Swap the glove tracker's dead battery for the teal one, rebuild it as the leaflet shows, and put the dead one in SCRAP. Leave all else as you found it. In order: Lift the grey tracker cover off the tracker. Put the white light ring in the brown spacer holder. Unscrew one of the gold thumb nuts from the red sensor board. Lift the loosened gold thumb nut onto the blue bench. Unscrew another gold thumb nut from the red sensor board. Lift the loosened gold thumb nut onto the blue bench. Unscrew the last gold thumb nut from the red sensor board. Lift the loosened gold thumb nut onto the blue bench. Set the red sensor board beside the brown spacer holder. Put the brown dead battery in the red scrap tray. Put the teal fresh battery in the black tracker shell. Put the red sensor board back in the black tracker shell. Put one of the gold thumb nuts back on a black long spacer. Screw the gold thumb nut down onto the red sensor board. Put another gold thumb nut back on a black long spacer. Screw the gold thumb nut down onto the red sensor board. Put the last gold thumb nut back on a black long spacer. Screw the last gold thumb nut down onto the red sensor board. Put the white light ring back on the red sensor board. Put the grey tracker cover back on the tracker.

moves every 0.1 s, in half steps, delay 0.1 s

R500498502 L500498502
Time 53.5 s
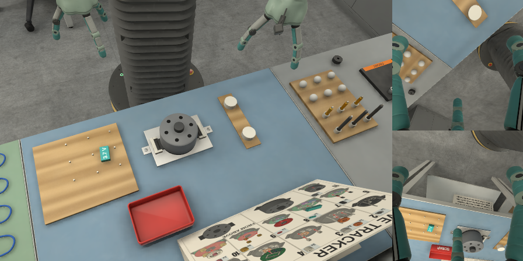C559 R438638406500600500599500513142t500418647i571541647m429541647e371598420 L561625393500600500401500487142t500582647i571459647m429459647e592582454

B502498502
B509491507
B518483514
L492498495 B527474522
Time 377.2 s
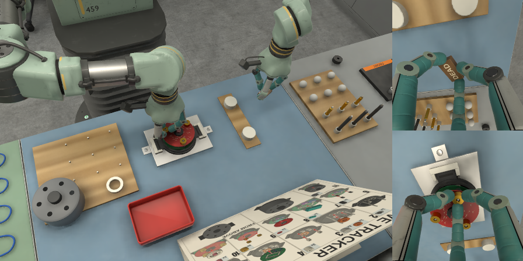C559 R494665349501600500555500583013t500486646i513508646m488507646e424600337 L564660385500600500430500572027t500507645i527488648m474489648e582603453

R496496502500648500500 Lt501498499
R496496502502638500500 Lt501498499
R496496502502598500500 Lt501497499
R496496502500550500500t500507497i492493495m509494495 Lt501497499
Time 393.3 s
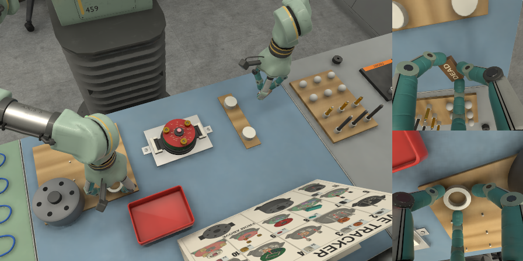C559 R463674313500600500410500543044t500471647i527516647m474515646e396599332 L564660385500600500430500572027t500507646i527488648m474489648e582603453

Rt500506498i492495497m507496497 Lt501497499
Rt500510497i488493496m511494496
Lt501497498
Rm509495497 Lt501497498
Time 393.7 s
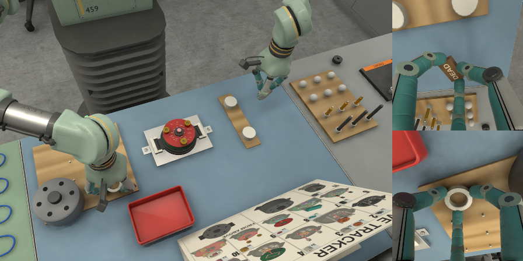C559 R463674313500600500409500543037t500474646i524514646m477513645e396599332 L564660385500600500430500572027t500507646i527488648m474489648e582603453

Rt500507498 Lt501498498
Rt500506498i492495497m507496498 Lt501498499
Rt500505498i493496498m506497498 Lt501498499
Rt500504498i494497498m505497498 Lt501497499
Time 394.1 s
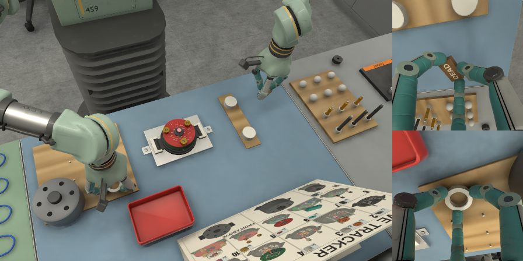C559 R463674313500600500409500543037t500475646i524514646m477513646e396599332 L564660385500600500430500572027t500507645i527488648m474489648e582603454

R498498502t500503499i496498499m503498499 Lt501497499
R498490502t500503499 Lt501497499
R498478502t500505498i494497498m506497498 Lt501497499
R500454502500496500500t500506498i493496497 Lt501497499
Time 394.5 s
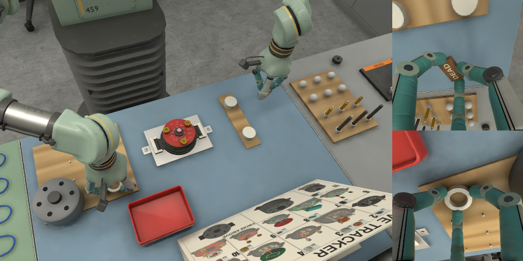C559 R463674313500600500409500542038t500474646i524514646m477513646e396599332 L564660385500600500430500572027t500507646i527488648m474489648e582603454

R505432509500492500500
R525420525500486500500m507496497 Lt501497498
R545422545500484500500i493495497m508496497 Lt501497498
R567446566500482500500i492495497 Lt501498498
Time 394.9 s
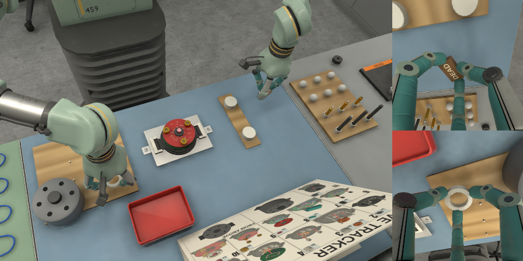C559 R465663315500600500407500537037t500475646i524514646m477513646e399591334 L564660385500600500430500572026t500506646i527488648m474489648e582603454

R582472579500482500500t500506498 Lt501498499
R589490586500480500500 Lt501498499
R591496588500480500500 Lt501497499
R591498588500482500500 Lt501497499
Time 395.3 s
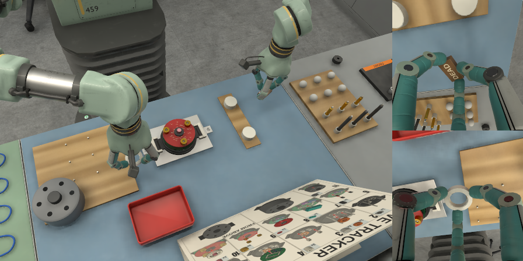C559 R480658328500600500404500527037t500475646i524514646m477513646e412588336 L564660385500600500430500572027t500507645i527488648m474489648e582603453

R589498586500482498500 Lt501497499
R586498584500482498500 Lt501497499
R576500575500484498500 Lt501497499
R554506556 Lt501498499
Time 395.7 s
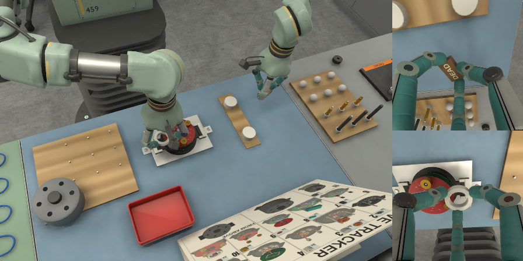C559 R494658341500600500401500517037t500475646i524514646m477513646e424588340 L564660385500600500430500572027t500507646i527488648m474489648e582603453

R533510534500494500500 Lt501498498
R512510515 Lt501497498
Lt501497499
R498500502500500498500 Lt501498499
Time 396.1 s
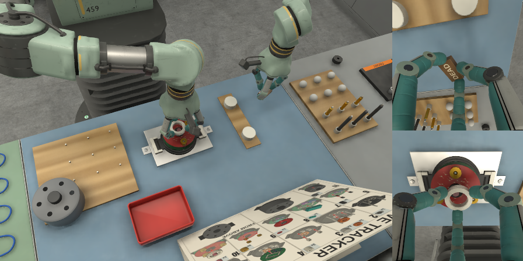C559 R502660349500600500401500512037t500475646i524514646m477513646e433590344 L564660385500600500430500572027t500507645i527488648m474489648e582603453

Lt501498499
Lt501497499
Lt501497499
R500498502 Lt501497499
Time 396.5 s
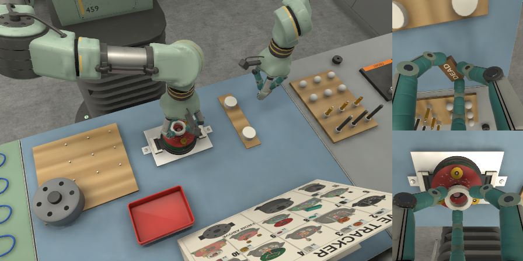C559 R502660349500600500401500512037t500475646i524514646m477513646e432590343 L564660385500600500430500572027t500507646i527488648m474489648e582603453

R502498504 Lt501497498
R502502504 Lt501497498
R500506502 Lt501498499
R498510502 Lt501498499
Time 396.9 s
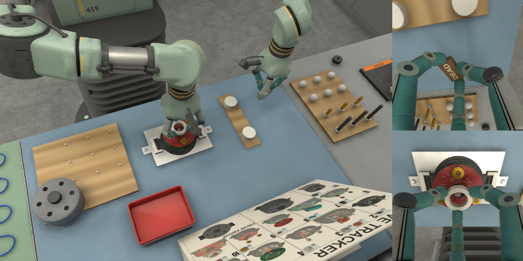C559 R503661349500600500401500512037t500475646i524514646m477513646e433590344 L564660385500600500430500572026t500506645i527488648m474489648e582603453

R496510502 Lt501498499
R496510502 Lt501497499
R496508502 Lt501497499
R498508500 Lt501497499
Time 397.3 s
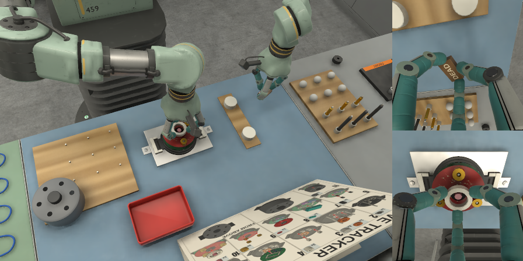C559 R503663349500600500401500512037t500475646i524514646m477513646e433592343 L564660385500600500430500572027t500507646i527488648m474489648e582603453

R498510502 Lt501497498
R498510502 Lt501497498
R498510502 Lt501498498
Lt501498499
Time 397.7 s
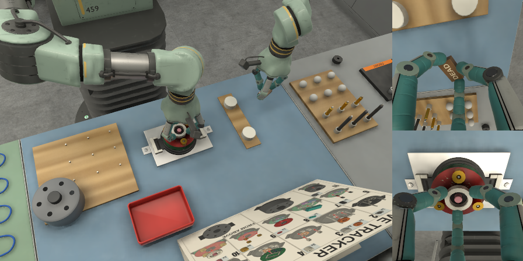C559 R503665349500600500401500512037t500475646i524514646m477513646e433593343 L564660385500600500430500572026t500506645i527488648m474489648e582603453

Lt501498499
Lt501497499
Lt501497499
Lt501497499
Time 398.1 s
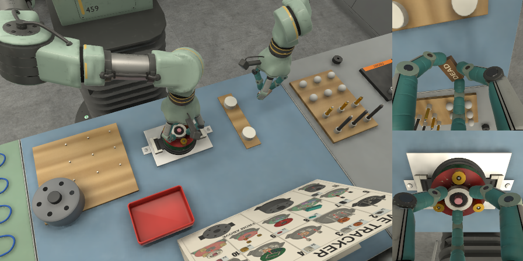C559 R503665349500600500401500512037t500475646i524514646m477513646e433593343 L564660385500600500430500572027t500507645i527488648m474489648e582603453

Rt500505498i494496498m506497498 Lt501497499
Rt500502499i498499499m502499499 Lt501497499
Rt500499500i501500500m499500500 Lt501497499
Rt500498500i502501500m498501500 Lt501497498
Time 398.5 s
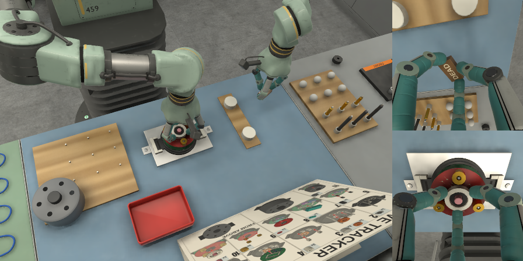C559 R503665349500600500401500512038t500474646i524514646m477513646e433593343 L564660385500600500430500572027t500507646i527488648m474489648e582603453

Rt500496500i503502500m497502500 Lt501497498
Rt500495500i504502500m496502500 Lt501498498
Rt500492501i506503501m494504501 Lt501498499
Rt500492501i507504501m493504501 Lt501498499
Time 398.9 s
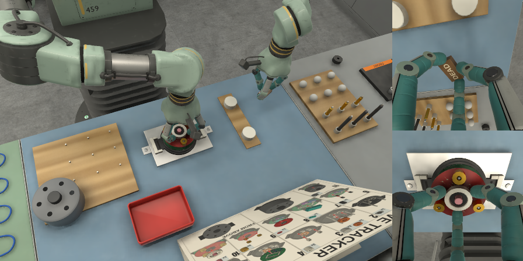C559 R503665349500600500401500512044t500470646i526516645m474515645e433593343 L564660385500600500430500572027t500507645i527488648m474489648e582603453

Rt500492501i507504501m493504501 Lt501497499
Ri506503501m494504501 Lt501497499
R496498502i505503501 Lt501497499
R496482502t500501500i500500501m501500501 Lt501497499
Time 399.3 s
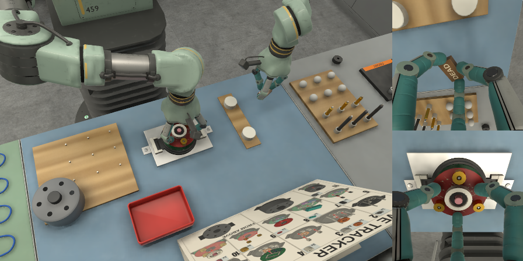C559 R503665349500600500401500512057t500463646i531518646m469518646e433593343 L564660385500600500430500572027t500507646i527488648m474489648e582603453

R492462497500502500500t500507499i494496499m507496499 Lt501497499
R474444483500508500500t500510498i488493497m512493497 Lt501497498
R447440466500514500500t500510498i488493497m512493497 Lt501497498
R421454447500518500500t500497501i503502501m496502501 Lt501498498
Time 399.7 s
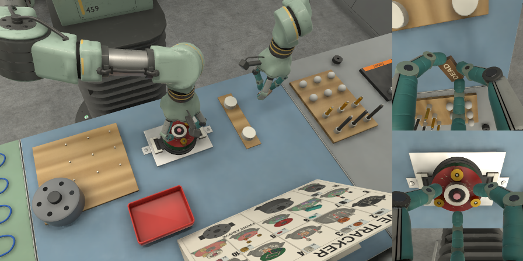C559 R501659347500600500401500515042t500470645i525515645m476514645e429588342 L564660385500600500430500572026t500506646i527488648m474489648e582603453

R404474437500520500500 Lt501498499
R399488431500520500500 Lt501498499
R397494429500520500500 Lt501497499
R397496429500522500500e406508476 Lt501497499
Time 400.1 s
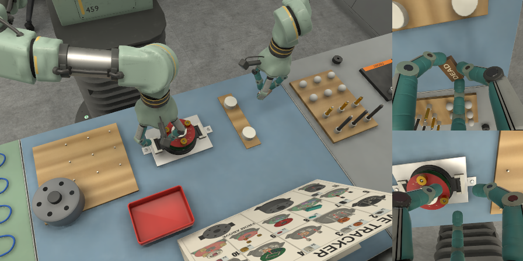C559 R487655338500600500403500525051t500466647i529517646m471517646e417586338 L564660385500600500430500572027t500507645i527488648m474489648e582603453

R397496429500522500500 Lt501497499
R397498431500522500500 Lt501497499
R395498428500520502500 Lt501497499
R395496430500520502500
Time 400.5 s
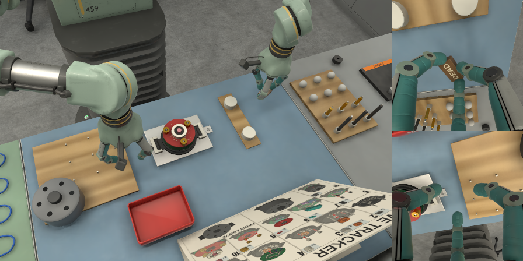C559 R470655325501600500407501537054t500465647i530518646m470517646e399586335 L564660385500600500430500572027t500507646i527488648m474489648e582603454

R395496428500520500500 Lt501497498
R397496429500522500500 Lt501497498
R397498431500522500500 Lt501498498
R402496435500520500500 Lt501498499
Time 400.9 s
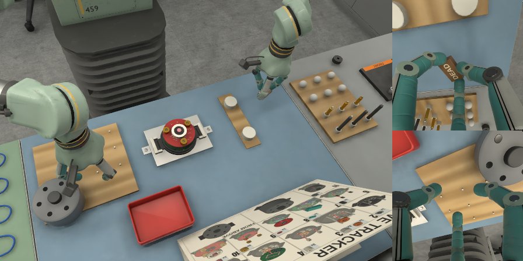C559 R449654311501600500413500550054t500465647i530518646m470517646e381587335 L564660385500600500430500572026t500506645i527488648m474489648e582603454

R410496440500518500500 Lt501498499
R431496452500514500500 Lt501497499
R451498469500510502500 Lt501497499
R473498485 Lt501497499
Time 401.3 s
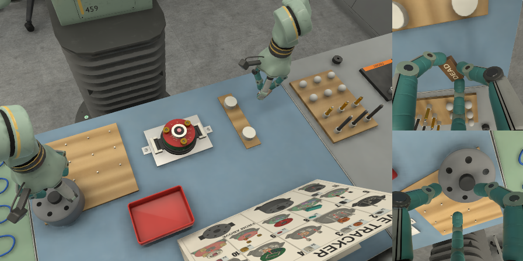C559 R436654302501600500419500558054t500465647i530518646m470517646e374588336 L564660385500600500430500572027t500507645i527488648m474489648e582603454

Lt501497499
Lt501497498
Lt501497498
Lt501498498
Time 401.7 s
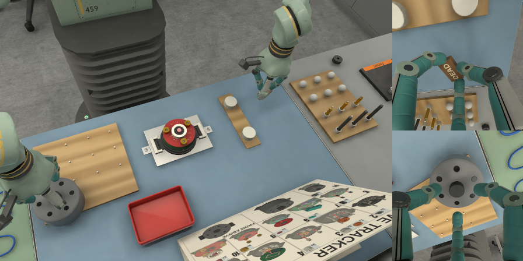C559 R433654300500600500420500560054t500465647i530518646m470517646e372588336 L564660385500600500430500572026t500506646i527488648m474489648e582603454

Lt501498499
Lt501498499
R500500502t500491500i507504500m492505500 Lt501498499
R500504502t500483500i515508500m485509500 Lt501497499
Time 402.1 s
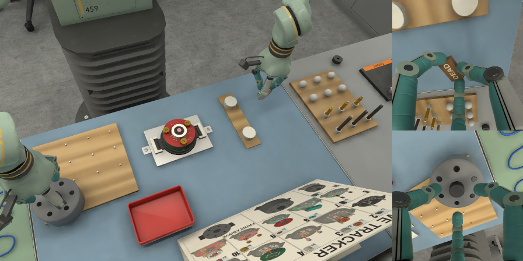C559 R433654300500600500420500560054t500465647i530518646m470517646e372588336 L564660385500600500430500572027t500507645i527488648m474489648e582603454

R498510502t500476500i521512500m479512500 Lt501497499
R498512502t500475500i523513500m477513500 Lt501497499
R498512502 Lt501497499
R498512502 Lt501497499
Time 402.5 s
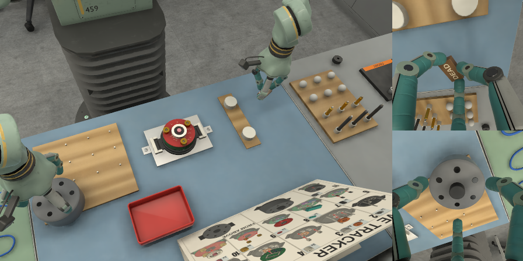C559 R433656300500600500420500560099t500441647i550528647m450529647e372589336 L564660385500600500430500572027t500507646i527488648m474489648e582603454

R498512502 Lt501497499
R498512502
R498516502 Lt501497498
R498524502 Lt501497498
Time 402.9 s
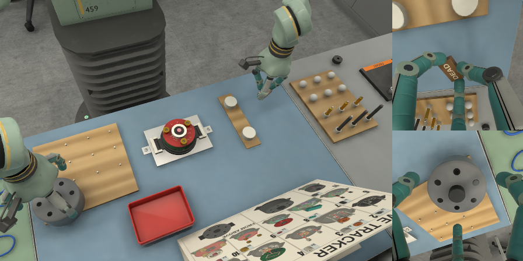C559 R433659300500600500420500560119t500433647i558533647m441534647e372591335 L564660385500600500430500572027t500507646i527488648m474489648e582603454

R500534502 Lt501498498
R500540502 Lt501498499
R500540502 Lt501498499
R498532502 Lt501498499
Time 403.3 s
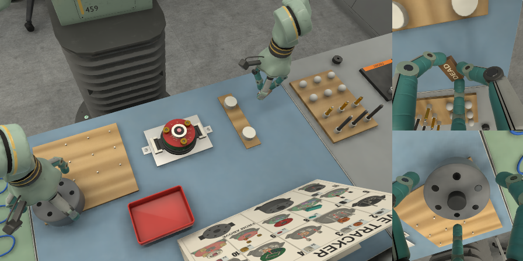C559 R433664300500600500420500560119t500433647i558533647m441534647e372593335 L564660385500600500430500572027t500507645i527488648m474489648e582603454

R498522504 Lt501497499
R498510502 Lt501497499
Lt501497499
Lt501497499
